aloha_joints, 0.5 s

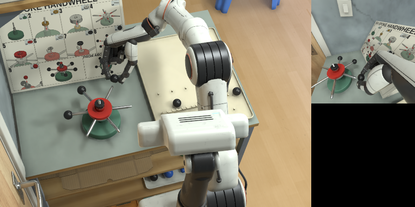R joints 6 35 88 26 88 -96, 604 144 999, -47 33 -82, 59 81 -1, 12, tips 21 43 176, 22 89 178, 10 64 90, -14 61 80, -31 59 73. Torso joints 540. Base. Camera -352 344 2333, 51 -19 -84, -30 -95 3
[0.100, 0.617, 1.534, 0.446, 1.528, -1.681, 0.09, 0.021, 0.043, 0.176, 0.022, 0.089, 0.178, 0.010, 0.064, 0.090, -0.014, 0.061, 0.080, -0.031, 0.059, 0.073, 0.540, 0.000, 0.000, 0.000]

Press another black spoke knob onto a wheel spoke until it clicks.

[0.100, 0.621, 1.552, 0.463, 1.511, -1.692, 0.00, 0.021, 0.047, 0.175, 0.023, 0.085, 0.177, 0.009, 0.062, 0.094, -0.014, 0.060, 0.083, -0.030, 0.058, 0.076, 0.540, 0.000, 0.000, 0.000]
